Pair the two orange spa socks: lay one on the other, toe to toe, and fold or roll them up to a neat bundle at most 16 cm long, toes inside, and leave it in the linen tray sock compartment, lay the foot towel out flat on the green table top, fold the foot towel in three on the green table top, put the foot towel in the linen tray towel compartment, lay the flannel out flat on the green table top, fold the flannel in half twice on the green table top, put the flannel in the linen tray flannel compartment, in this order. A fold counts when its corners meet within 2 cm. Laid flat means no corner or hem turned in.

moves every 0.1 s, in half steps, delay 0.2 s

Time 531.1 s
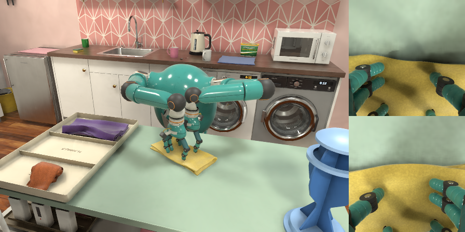C524 R504644479501600506429496571064t500459646i512540646m488540646e451592528 L517644493495600498570503429065t500542646i512460647m488460647e594581503

Lt500497500i500502500m500502500
R501508498t500507500i500495500m500495500 L503508499t500493499i500505499m500505499
R502508496t500514498i500489499m500489499 L504508495t500485498i500511499m500511499
R503508495t500524495i500482497m500482497 L505508494502500501500t500475495i500519497m500518497
R503508495t500528492i500478495m500478495 L507508495t500472493i500522496m500522496
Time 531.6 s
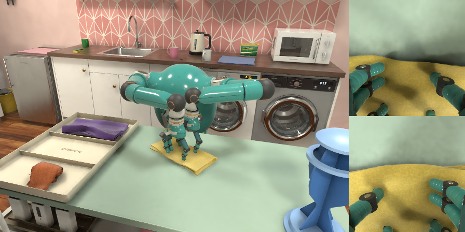C524 R504644479502600506429497571063t500459645i512539646m488540646e450593528 L517645493495600498570502429063t500541645i512461646m488461646e594581503

R504508495502500501500t500520494i500482496m500482496 L506506496502500501500i500518496m500518496
R504506495t500510498i500489499m500490499 L504504495t500491498i500510499m500511498
R504504495t500499502i500498501m500498501 L504504495t500502502i500501501m500502501
R505502494t500490505i500506503m500505503 L507504495502500501500t500510505i500494503m500495503
